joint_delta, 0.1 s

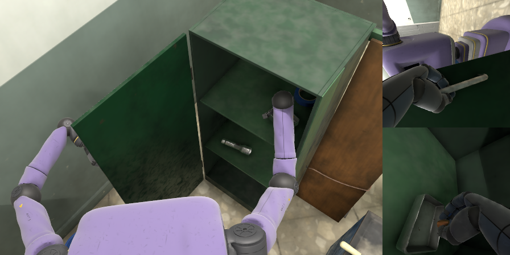R joints 58 34 -5 74 15 -87 -18, 637 -527 924, -9 -41 -91, 100 -2 -9, 9, tips 16 28 105, 26 52 106, 7 52 106. L joints 80 37 -71 66 135 -103 -165, 519 177 914, 3 -83 -56, 100 3 0, 0, tips 17 -38 103, 26 -41 104, 7 -41 104. Torso joints 267. Camera -119 -165 2031, 55 2 -84, -9 -99 -8

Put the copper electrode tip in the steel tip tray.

R499505501499496497503491t503509498i500494498m500498499 L499507501505500500501500t504472483i500520485m500508495
